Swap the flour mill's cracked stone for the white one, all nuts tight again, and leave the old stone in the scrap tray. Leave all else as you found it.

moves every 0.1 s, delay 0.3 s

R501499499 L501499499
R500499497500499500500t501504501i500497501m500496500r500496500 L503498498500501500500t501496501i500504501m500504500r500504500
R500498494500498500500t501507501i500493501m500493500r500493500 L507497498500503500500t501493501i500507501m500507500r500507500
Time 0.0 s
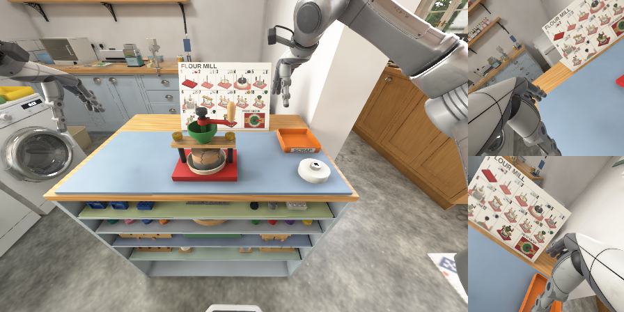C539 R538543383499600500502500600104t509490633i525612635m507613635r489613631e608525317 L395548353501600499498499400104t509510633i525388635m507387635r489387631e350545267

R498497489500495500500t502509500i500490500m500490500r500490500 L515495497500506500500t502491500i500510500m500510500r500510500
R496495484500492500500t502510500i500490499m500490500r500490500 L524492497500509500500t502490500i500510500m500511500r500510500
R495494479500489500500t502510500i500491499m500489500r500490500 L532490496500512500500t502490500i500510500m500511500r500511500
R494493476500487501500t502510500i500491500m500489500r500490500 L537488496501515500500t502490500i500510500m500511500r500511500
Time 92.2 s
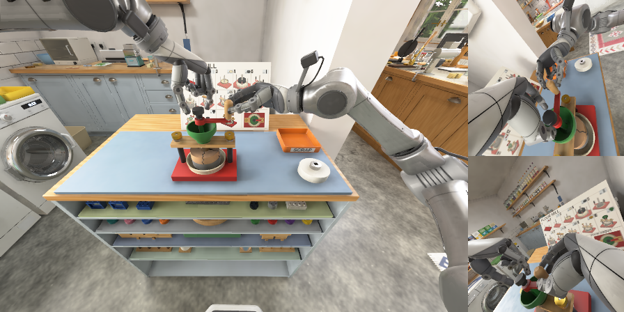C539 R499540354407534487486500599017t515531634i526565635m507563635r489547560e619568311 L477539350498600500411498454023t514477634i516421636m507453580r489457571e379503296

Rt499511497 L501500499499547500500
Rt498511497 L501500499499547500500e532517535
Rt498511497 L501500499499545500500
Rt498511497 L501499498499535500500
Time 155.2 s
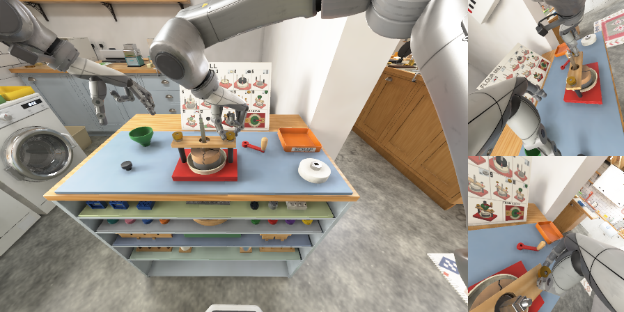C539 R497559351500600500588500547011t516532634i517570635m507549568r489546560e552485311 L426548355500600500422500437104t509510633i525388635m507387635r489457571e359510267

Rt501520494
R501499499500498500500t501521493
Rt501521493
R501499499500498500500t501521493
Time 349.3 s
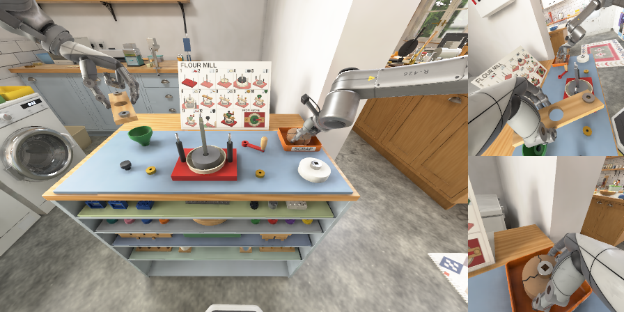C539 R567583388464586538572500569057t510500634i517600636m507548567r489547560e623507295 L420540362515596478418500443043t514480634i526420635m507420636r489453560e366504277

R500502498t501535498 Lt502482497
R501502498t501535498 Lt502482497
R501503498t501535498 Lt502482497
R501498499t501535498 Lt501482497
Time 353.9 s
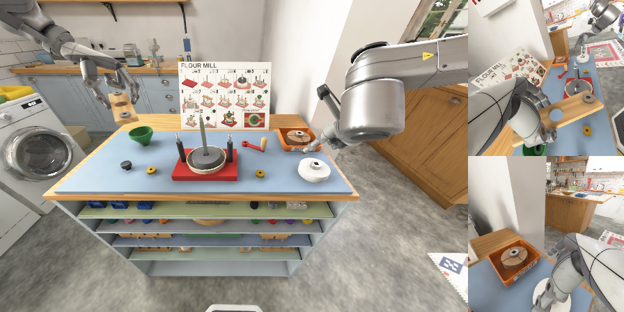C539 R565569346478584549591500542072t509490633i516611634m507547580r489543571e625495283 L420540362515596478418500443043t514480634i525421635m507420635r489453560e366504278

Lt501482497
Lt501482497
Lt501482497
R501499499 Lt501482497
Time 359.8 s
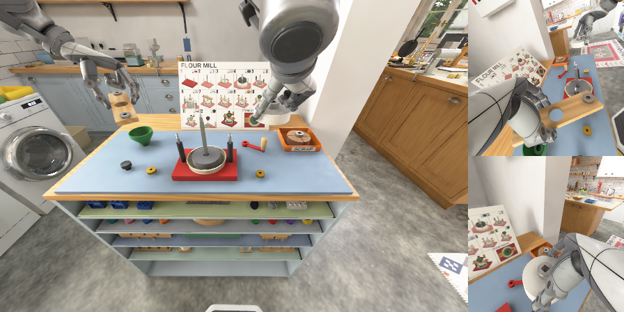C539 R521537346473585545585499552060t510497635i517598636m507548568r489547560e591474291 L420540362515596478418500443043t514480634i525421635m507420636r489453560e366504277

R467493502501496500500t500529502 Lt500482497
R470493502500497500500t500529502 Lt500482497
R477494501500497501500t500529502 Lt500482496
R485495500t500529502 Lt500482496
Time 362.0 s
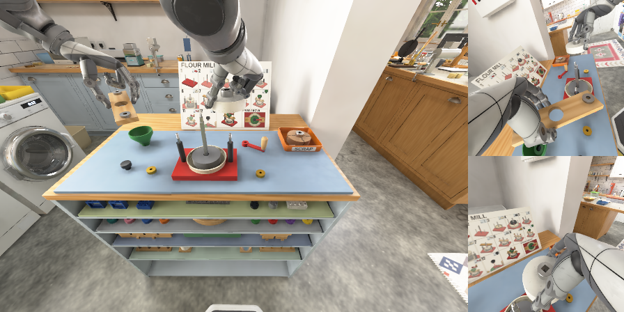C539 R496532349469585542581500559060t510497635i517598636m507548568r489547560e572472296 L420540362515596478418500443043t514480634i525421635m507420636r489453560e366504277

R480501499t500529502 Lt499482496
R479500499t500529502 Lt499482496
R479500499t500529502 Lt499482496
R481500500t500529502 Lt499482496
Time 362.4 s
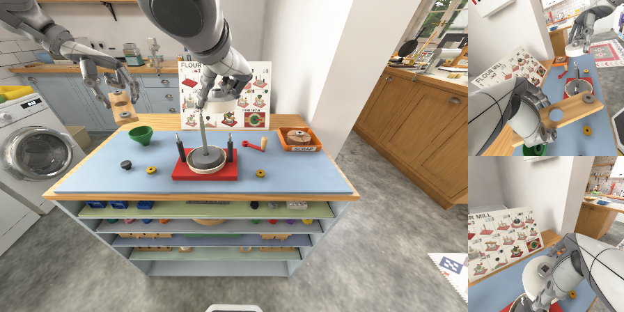C539 R489532349469585542581500559060t510497635i517598636m507548568r489547560e564472297 L420540362515596478418500443043t514480634i525421635m507420636r489453560e366504277

R485501500t501529502i501468498 Lt499482497
R492502499t501529502 Lt499482497
R498502499t501529502 Lt499482496
Rt501529502 Lt499482496
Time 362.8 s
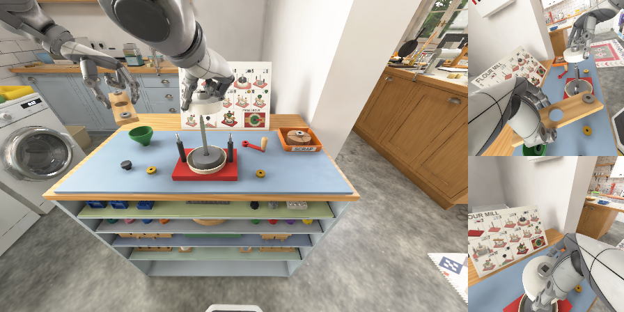C539 R481533350469585542581500559060t510497635i517598636m507548568r489547560e556473299 L420540362515596478418500443043t514480634i525421635m507420636r489453560e366504277

Rt501529502 Lt499482496
Rt500529502 Lt499482496
Rt500529502 Lt499482496
R501498498t500529502 Lt499482496
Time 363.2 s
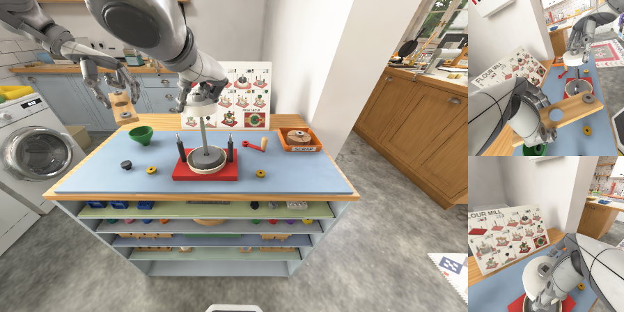C539 R479535350469585542581500559060t510497635i516598636m507548568r489547560e555473299 L420540362515596478418500443043t514480634i525421635m507420636r489453560e366504277

Rt500529502 Lt499482496
R501500498t500529502 Lt499482497
R501502499t500529502 Lt499482497
R502504500t500529502 Lt499482496
R502504500t500529502 Lt499482496
R502503499t500529502 Lt499482496
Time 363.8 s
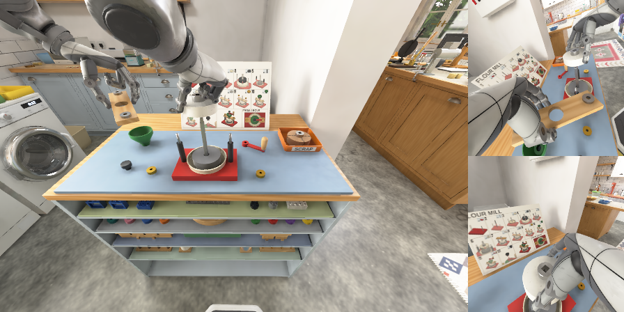C539 R479536350469585542581500559060t510497635i516598636m507548568r489547560e555473300 L420540362515596478418500443043t514480634i525421635m507420636r489453560e366504277

R501503498t500529502 Lt499482496
R501504497t499529502 Lt499482496
R502504498t499529502 Lt499482496
R502504498t499529502 Lt499482496
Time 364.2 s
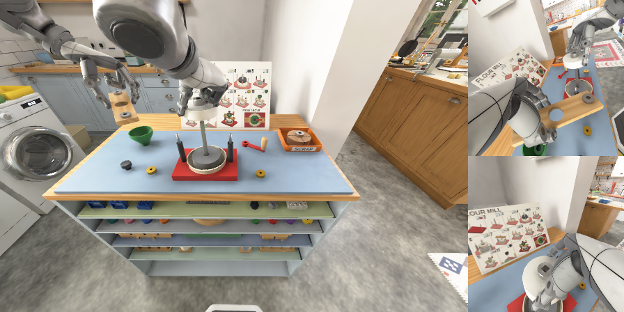C539 R479538350469585542581500559060t510497635i516598636m507548568r489547560e554474301 L420540362515596478418500443043t514480634i525421635m507420636r489453560e366504277

R502504499t499529502 Lt499482496
R501504499t499528502 Lt499482497i500508499
R501503499t499528502 Lt499482497
R502503498t499529502 Lt499483496
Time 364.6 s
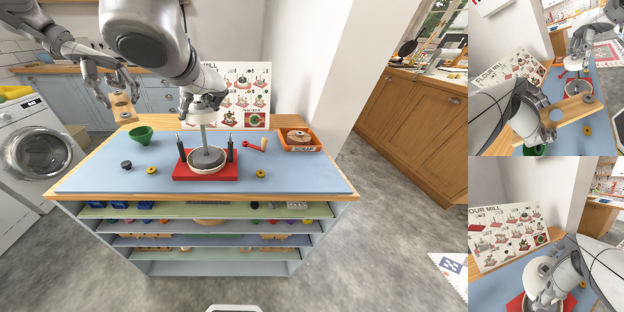C539 R479541350469585542581500559060t510497635i516598636m507548568r489547560e554475301 L420540362515596478418500443043t514480634i525421635m507420636r489453560e366504277

R502503498t499529502 Lt499483496
R502504498t499529502 Lt499482496
R502504498t499528502 Lt499483497
R501504498t499528502 Lt499483497
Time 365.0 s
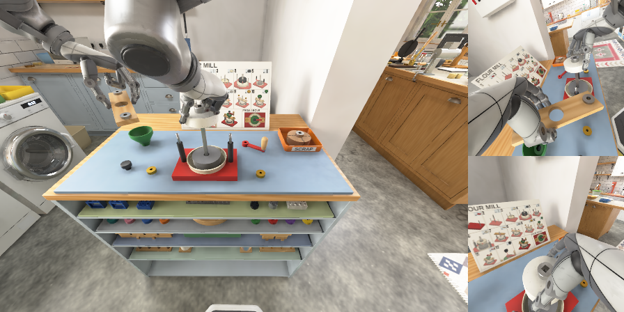C539 R479543350469585542581500559060t510497635i516598636m507548568r489547560e554476302 L420540362515596478418500443043t514480634i526421636m507420636r489453560e366504277

R501503498t499528502 Lt499483497
R501503498t499528502 Lt499482496
R501504498t499528502 Lt499482496
R501505499t499528502 Lt499482496i499508498
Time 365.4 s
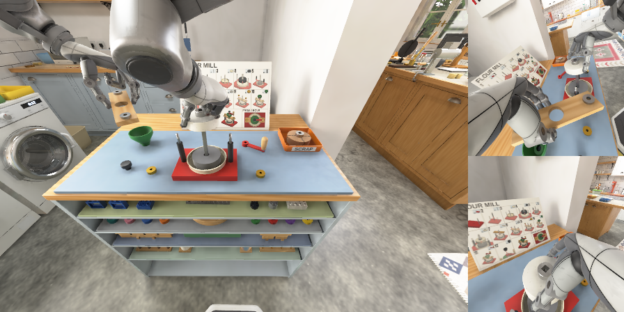C539 R479546350469585542581500559060t510497635i516598636m507548568r489547560e553477303 L420540362515596478418500443043t514480634i526421636m507420636r489453560e366504277

R502504499t498528502 Lt499483497
R502504498t498528502 Lt499483497
R501503497t498528502 Lt499483497
R501502498t498528502 Lt499482497
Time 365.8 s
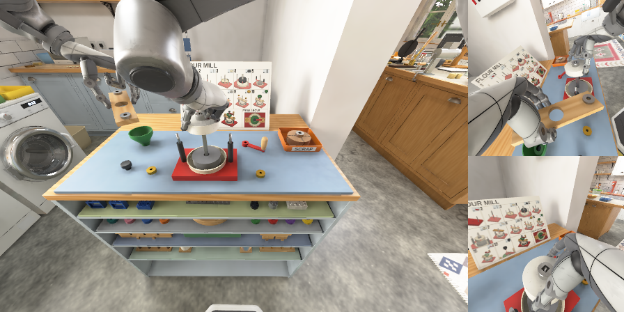C539 R479548350469585542581500559060t510497635i516598636m507548568r489547560e553478304 L420540362515596478418500443043t514480634i526421635m507420636r489453560e366504277

Rt498528502 Lt499482497
Rt498528502 Lt499482496
Rt498528502i503468498 Lt499482496
Rt498528502 Lt499482496
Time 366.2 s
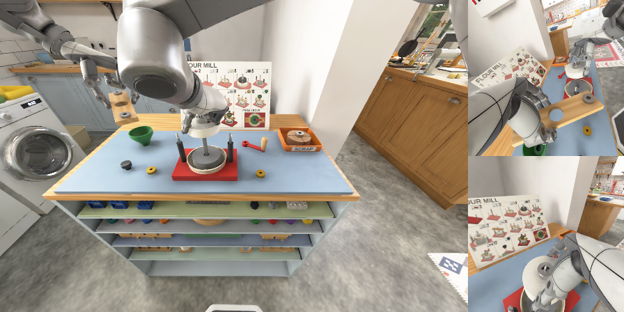C539 R479550350469585542581500559060t510497635i516598636m507548568r489547560e552478304 L420540362515596478418500443043t514480634i526421635m507420636r489453560e366504277

Rt498528502 Lt499483497
R501498498t498528501 Lt499483497
R501499498t498528501 Lt499483496
R502501498t498528501 Lt499482496
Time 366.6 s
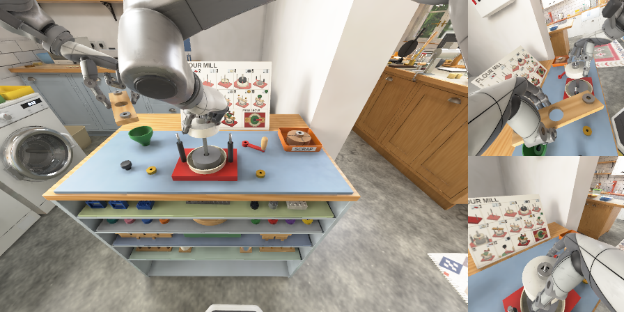C539 R479550350469585542581500559060t510497635i518598636m507548568r489547560e552478304 L420540362515596478418500443043t514480634i526421635m507420636r489453560e366504277

R502503498t498528502 Lt499482496
R501504499t498528502 Lt499482497
R501504499t499528502 Lt499483497
R501504499t499529502 Lt499483497
R501504498t499529502 Lt499482496
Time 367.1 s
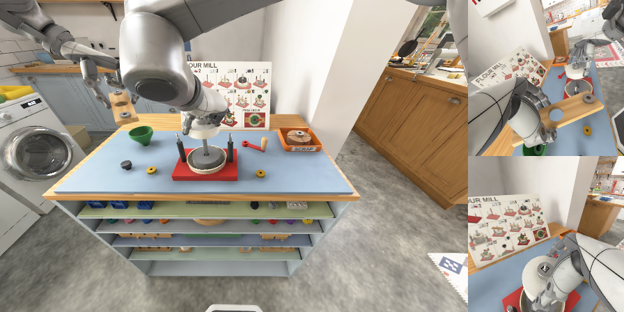C539 R479551350469585542581500559059t510497635i518598636m507548568r489547560e552479305 L420540362515596478418500443043t514480634i526421635m507420636r489453560e366504277

R501503498t499529502e495501500 Lt499482496
R501503498t499528502 Lt499482496
R501503498t499528502 Lt499482497
R501504498t499529502 Lt499483497
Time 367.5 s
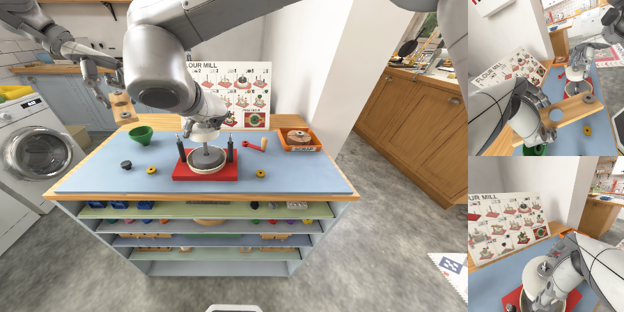C539 R479554350469585542581500559059t510497635i518598636m507548568r489547560e551479306 L420540362515596478418500443043t514480634i526421635m507420636r489453560e366504277

R501505498t499529502 Lt499483497
R501505498t499528502 Lt499482496
R501504498t499528502i500468498 Lt499482496
R501504499t500528502 Lt499482496
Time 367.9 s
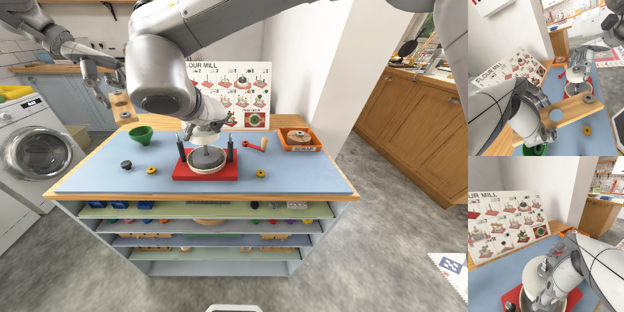C539 R479556350469585542581500559059t510497635i518598636m507548568r489547560e550480306 L420540362515596478418500443043t514480634i526421635m507420636r489453560e366504277

R502504499t500529502 Lt499482497
R502504499t500529502 Lt499483497
R501503498t500529502 Lt499483497
R501503498t499528502 Lt499482496
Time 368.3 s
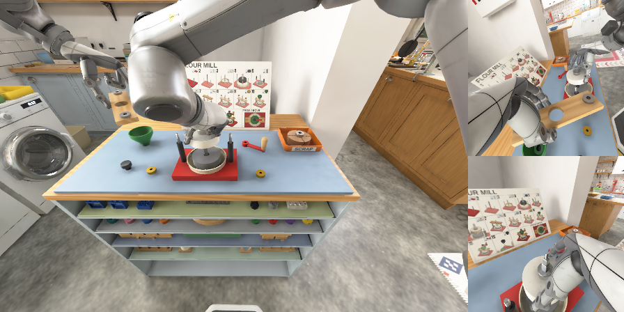C539 R479559350469585542581500559060t510497635i516598636m507548568r489547560e549481307 L420540362515596478418500443043t514480634i526421635m507420636r489453560e366504277

R501504498t499528502 Lt499482496
R501504499t499529502 Lt499482496
R502504499t499529502 Lt499482497
R502504498t499529502 Lt499483497
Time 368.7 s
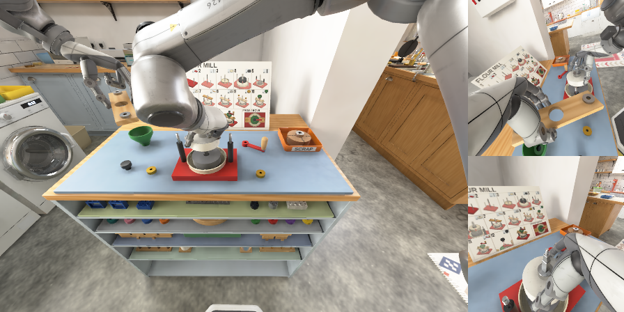C539 R479561350469585542581500559060t510497635i516598636m507548568r489547560e549482308 L420540362515596478418500443043t514480634i526421635m507420636r489453560e366504277

R501504498t499529502 Lt499483497
R501504498t499528502 Lt500482496
R501503499t499528502 Lt500482496
R502503499t499529502 Lt500482496
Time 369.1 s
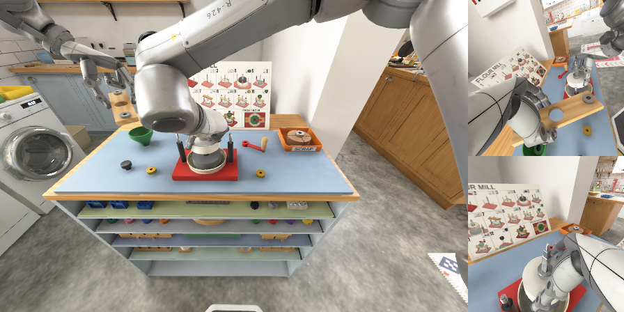C539 R479564350469585542581500559060t510497635i516598636m507548568r489547560e548483309 L420540362515596478418500443043t514480634i526421635m507420636r489453560e366504277

R502504499t499529502 Lt500483497
R501504498t499529502 Lt500483497
R501504498t499528502 Lt500482497
R501504498t499528502 Lt500482497
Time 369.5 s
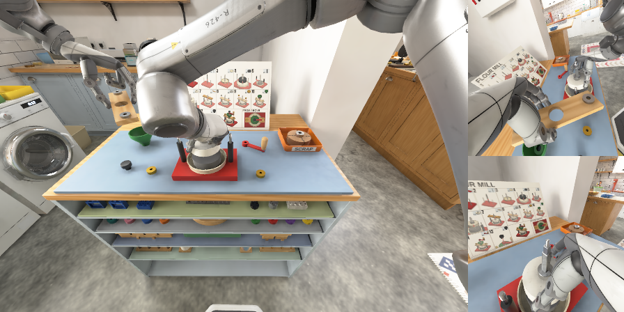C539 R479566350469585542581500559060t510497635i516598636m507548568r489547560e547484310 L420540362515596478418500443043t514480634i526421635m507420636r489453560e366504277

R502504499t499528502i503468498 Lt500482496
R501504499t499529502 Lt500482496
R501504498t498529502 Lt500482496
R501504498t498528502 Lt500483497
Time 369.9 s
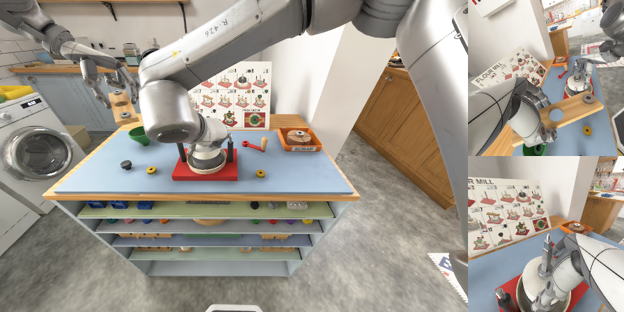C539 R479569350469585542581500559060t510497635i516598636m507548568r489547560e546485310 L420540362515596478418500443043t514480634i526421635m507420636r489453560e366504277

R501504498t498528502 Lt500483497
R501504498t499528502 Lt500482497
R501504498t499528502 Lt500482496
R501504499t499528502 Lt500482496
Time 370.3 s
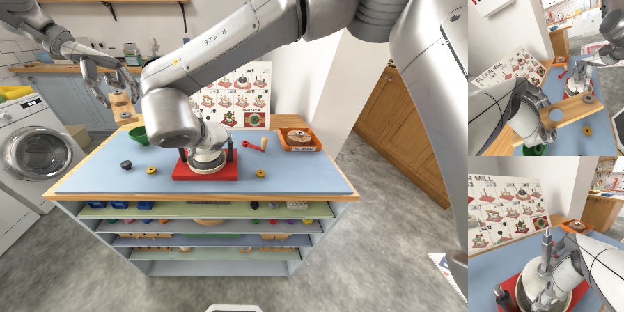C539 R479571350469585542581500559060t510497635i518598636m507548568r489547560e545487311 L420540362515596478418500443043t514480634i526421635m507420636r489453560e366504277

R501504499t499528502 Lt500482496
R501498499t499528502 Lt500483497
Rt499528502 Lt500483497
R501498499t499528502 Lt500482497
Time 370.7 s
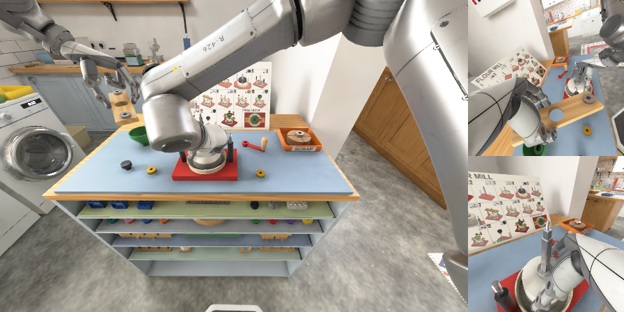C539 R479573350469585543581500559059t510497635i518598636m507548568r489547560e545488312 L420540362515596479418500443043t514480634i526421635m507420636r489453560e366504278

Rt499528502 Lt500482496
Rt499528502 Lt500482496
Rt500528502 Lt500482496
R501499499t500518502i500479500 Lt500482497
